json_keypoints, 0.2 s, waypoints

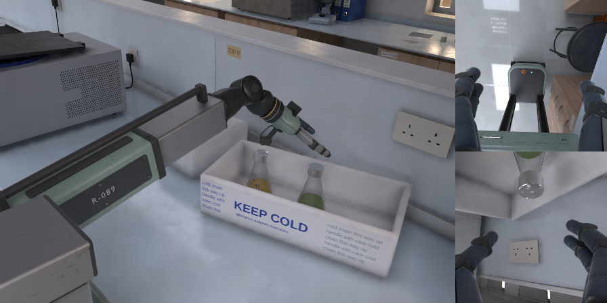R -24 -908 236, -40 -68 -62, 86 -50 0, 90, tips 0 -54 145, 12 54 147, -12 53 147. L 557 -25 304, 1 0 -100, 0 -100 0, 126, tips 0 75 145, 12 -74 147, -12 -74 147. Camera -532 -91 718, 62 -62 -48, -69 -72 2
{"right": {"points": [23.4, -825.9, 310.2, -71.6, -880.0, 236.3, 23.4, -935.2, 236.2], "thumb": [0.0, -53.6, 145.5], "index": [11.5, 53.8, 146.8], "middle": [-11.5, 52.8, 146.8]}, "left": {"points": [556.4, -24.6, 424.3, 557.1, -97.6, 304.3, 557.2, 48.5, 304.4], "thumb": [0.0, 75.2, 145.4], "index": [11.5, -74.1, 146.5], "middle": [-11.5, -74.1, 146.5]}}

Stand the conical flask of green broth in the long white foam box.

{"right": {"points": [19.4, -833.5, 345.8, -75.9, -887.4, 271.9, 19.5, -942.9, 271.8], "thumb": [0.0, -54.0, 145.4], "index": [11.5, 53.4, 146.9], "middle": [-11.5, 53.3, 146.8]}, "left": {"points": [556.5, -24.6, 424.3, 557.2, -97.7, 304.4, 557.3, 48.4, 304.3]}}
